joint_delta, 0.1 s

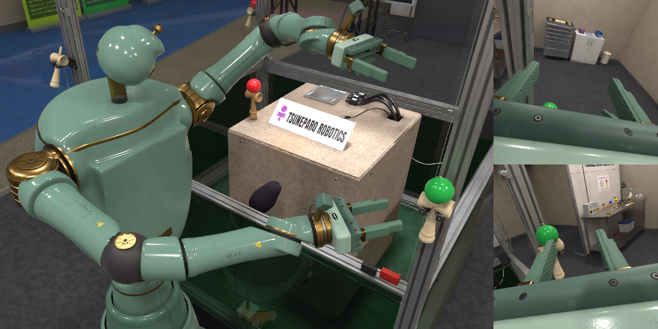R joints 90 8 -87 64 -41 -14 -48, 695 115 1250, 69 71 13, 72 -69 0, 55. L joints -23 127 54 101 -127 39 52, 601 278 1478, 98 -17 -10, -17 -98 0, 97. Torso joints 376. Camera 881 -579 1798, -51 66 -54, 79 61 0

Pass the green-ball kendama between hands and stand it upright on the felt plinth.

R522509484523538482487500 L524498494508507505497500 T477
